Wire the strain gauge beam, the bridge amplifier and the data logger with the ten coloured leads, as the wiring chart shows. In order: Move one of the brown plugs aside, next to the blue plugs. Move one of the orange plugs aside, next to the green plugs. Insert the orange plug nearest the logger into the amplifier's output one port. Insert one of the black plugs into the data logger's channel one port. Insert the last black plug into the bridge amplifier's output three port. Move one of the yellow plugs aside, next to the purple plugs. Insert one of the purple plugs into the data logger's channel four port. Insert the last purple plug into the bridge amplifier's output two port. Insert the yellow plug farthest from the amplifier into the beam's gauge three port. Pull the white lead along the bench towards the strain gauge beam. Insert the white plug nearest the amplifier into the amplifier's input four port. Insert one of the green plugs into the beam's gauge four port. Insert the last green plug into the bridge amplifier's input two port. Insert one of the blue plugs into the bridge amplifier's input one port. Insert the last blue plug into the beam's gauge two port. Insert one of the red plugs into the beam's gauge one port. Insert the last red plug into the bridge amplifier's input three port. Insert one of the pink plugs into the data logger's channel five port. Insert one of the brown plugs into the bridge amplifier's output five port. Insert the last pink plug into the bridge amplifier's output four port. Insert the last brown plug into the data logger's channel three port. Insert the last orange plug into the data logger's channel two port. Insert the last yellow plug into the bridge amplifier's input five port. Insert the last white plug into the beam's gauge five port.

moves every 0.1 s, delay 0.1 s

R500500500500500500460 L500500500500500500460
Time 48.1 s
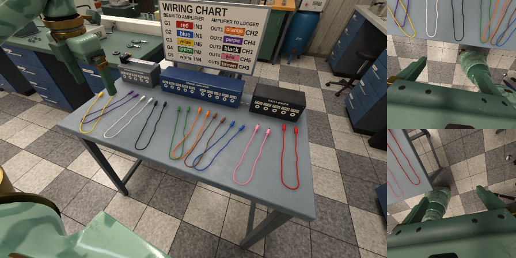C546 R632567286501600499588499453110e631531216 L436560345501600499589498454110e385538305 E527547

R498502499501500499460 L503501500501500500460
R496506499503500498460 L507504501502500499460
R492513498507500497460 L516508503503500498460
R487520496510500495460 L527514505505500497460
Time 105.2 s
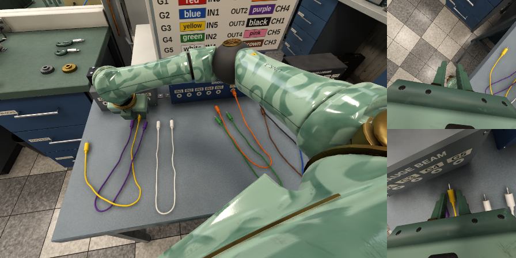C553 R453615351502594533600499499026e523552335 L381581265482594528582499557023e375546182 E465553

hold
R500499499
R500495498
R500488496
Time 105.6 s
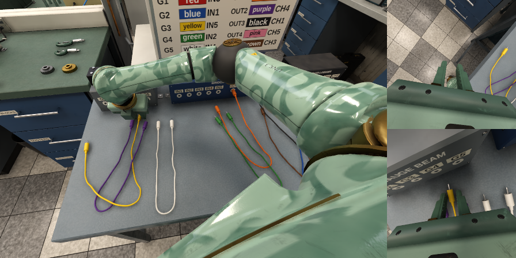C553 R453615351502594533600499499023e523552335 L381581265482594528582499557023e375546182 E465553

R500477492
R501469487
R505468481500502500500
R509473477500503500500
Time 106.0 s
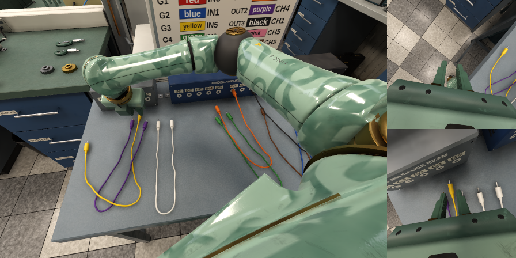C553 R453605347501594534600499498023e523547336 L381581265482594528582499557023e375546182 E465553

R511482478500504500500
R511490480e503492501
R509496486499502499500
R506499491500502499500
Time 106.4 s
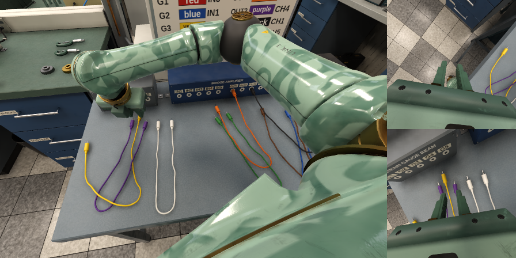C553 R457598338502594534600500494023e525540337 L381581265482594528582499557023e375546182 E465553

R503500495
hold
hold
hold
R501505502
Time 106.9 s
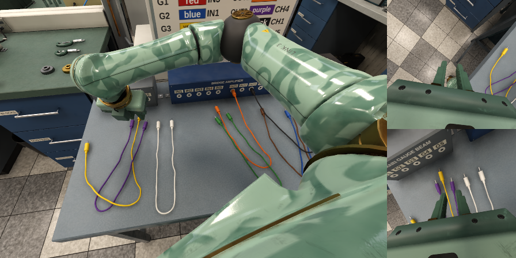C553 R458598336503594534600499493023e525540337 L381582265482594528582499557023e375546182 E465553

R502512504500501500500
R502523506
R502530508500501500500
R502530508
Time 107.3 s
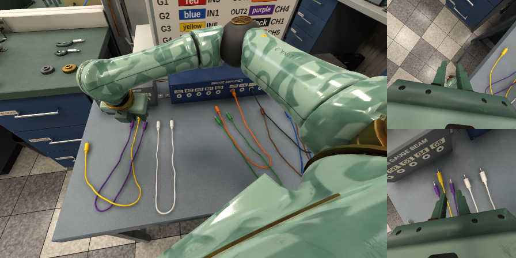C553 R459604338504594534600499492023e525543337 L381581265482594528582499557023e375546182 E465553

R502525506
R502517503500500501500
R501509502
R500504501
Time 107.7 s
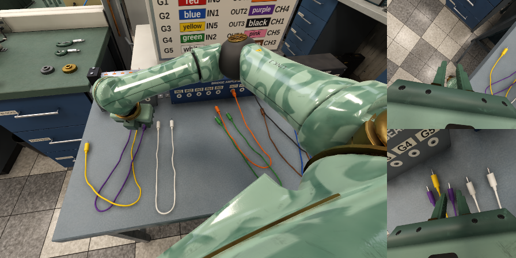C553 R459615341504594534600499491023e526550336 L381581265482594528582499557023e375546182 E465553

hold
hold
R501499500500500500477
R501499500
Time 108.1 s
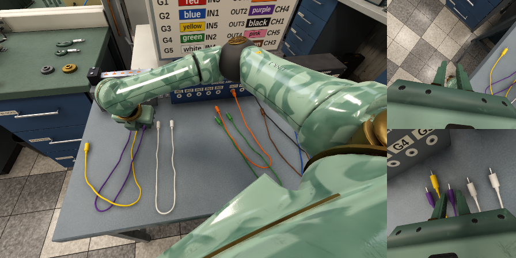C553 R459616341504594534600499491023e526551336 L381581265482594528582499557023e375546182 E465553

hold
hold
R500498499
R500493498
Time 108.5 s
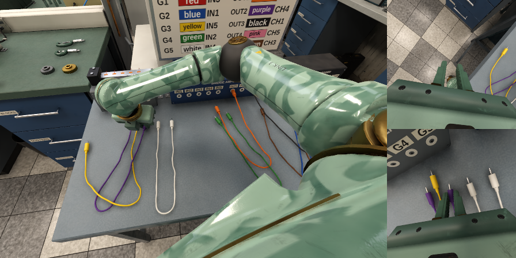C553 R459616341504594533600499491012e526551336 L381582265482594528582499557023e375546182 E465553

R500486497
R500473494
R500462491500498500500
R501454490500496500500
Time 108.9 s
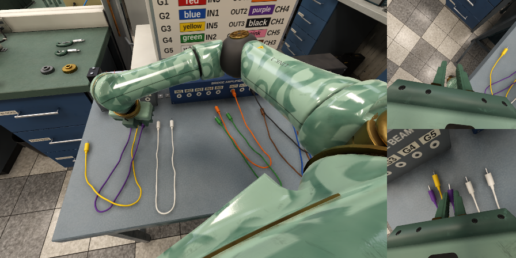C553 R459610340503594534600499491012e526547337 L381582265482594528582499557023e375546182 E465553

R505452492500495499500
R515453500500494499500e517473506
R524457508499494500500
R533462515499494500500
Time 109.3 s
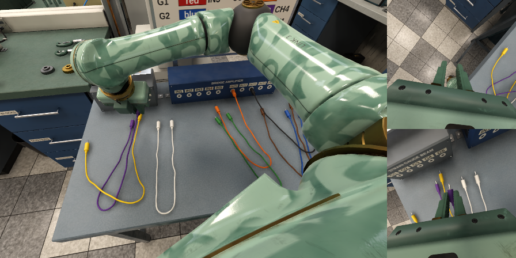C553 R462590337501594534600500499012e530535339 L381581265482594528582499557023e376546182 E465553

R538465520500494499500
R537468520500494499500
R534471519500494499500
R529475516500496499500
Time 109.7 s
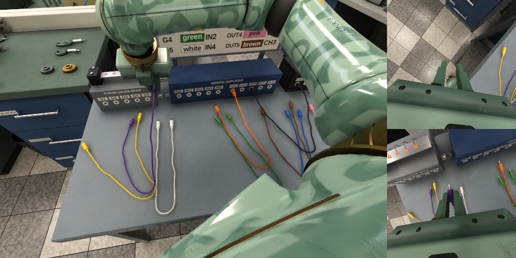C553 R476575345497594534600500508012e548527341 L381581265482594528582499557023e375546182 E465553

R523480512500497499500
R515487508500498499500
R509492504500498500500
R504496502
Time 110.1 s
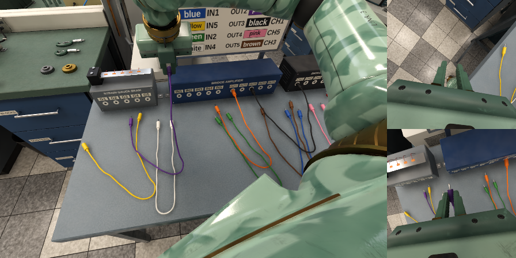C553 R486566350496594534599499513012e559524341 L381581265482594528582499557023e375546182 E465553

R502498500500500500500
hold
hold
R506501499e505505500
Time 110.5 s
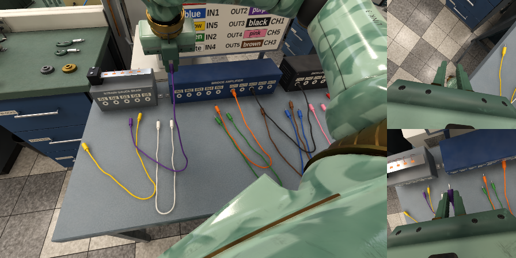C553 R487565351496594534599499514012e560524340 L381581265482594528582499557023e375546182 E465553

R514502498
R528503497
R541504496
R550505495
